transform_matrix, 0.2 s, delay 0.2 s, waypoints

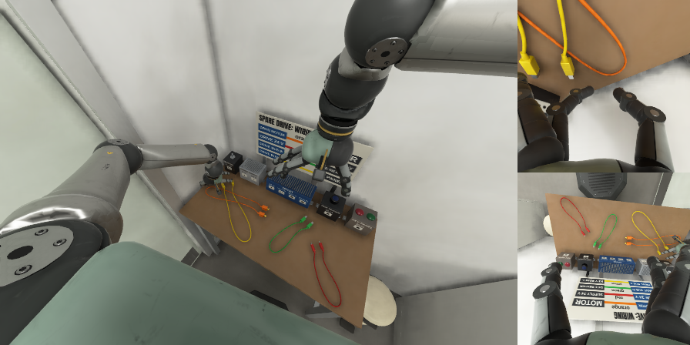R 412 -6 482, 0 0 -100, 0 100 0, 126, tips 0 -76 145, 23 103 129, 0 74 147, -23 103 129. L 570 469 63, 22 40 -89, -72 68 13, 28, tips 0 24 145, 23 -103 129, 0 -22 147, -23 -103 129. Base. Camera 129 29 813, 61 23 -76, 35 -94 0
right matrix: -1.000 0.000 -0.002 0.412 0.000 1.000 -0.002 -0.006 0.002 -0.002 -1.000 0.482; gripper: 0.126; thumb: 0.000 -0.076 0.145; index: 0.023 0.103 0.129; middle: 0.000 0.074 0.147; ring: -0.023 0.103 0.129
left matrix: -0.655 -0.723 0.218 0.570 -0.616 0.679 0.399 0.469 -0.437 0.127 -0.890 0.063; gripper: 0.028; thumb: 0.000 0.024 0.145; index: 0.023 -0.103 0.129; middle: 0.000 -0.022 0.147; ring: -0.023 -0.103 0.129
base: 0.000 0.000 0.000

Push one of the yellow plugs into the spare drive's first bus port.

right matrix: -1.000 0.000 -0.001 0.411 0.000 1.000 -0.001 -0.006 0.001 -0.001 -1.000 0.483; thumb: 0.000 -0.075 0.145
left matrix: -0.584 -0.799 0.142 0.544 -0.676 0.576 0.459 0.503 -0.449 0.172 -0.877 0.052; thumb: 0.000 0.025 0.145; index: 0.023 -0.104 0.129; ring: -0.023 -0.104 0.129
base: 0.001 0.000 0.001
